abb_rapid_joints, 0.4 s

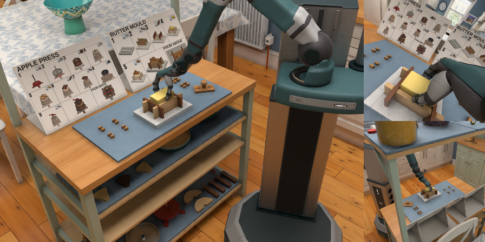R joints 98 44 112 -17 26, 10 -574 103, 25 -15 -96, -47 -88 1, 48, tips 15 13 125, 21 76 125, 4 76 125. Torso joints 706. Base. Camera 1298 -49 961, -77 -26 -59, -29 95 -4
MoveAbsJ [97.8,44.3,111.8,-16.9,26.0], vmax, fine, tool0;
g_MoveTo 48.2;
Set_thumb [15.4,12.7,124.5];
Set_index [21.1,75.9,125.3];
Set_middle [4.5,75.9,124.9];
Set_torso [706.2];
Set_base [0.0,0.0,0.0];

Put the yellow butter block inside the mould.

MoveAbsJ [97.7,44.6,111.7,-16.6,26.2], vmax, fine, tool0;
g_MoveTo 50.6;
Set_thumb [15.5,10.3,124.6];
Set_index [20.9,78.1,125.4];
Set_middle [4.6,77.9,124.9];
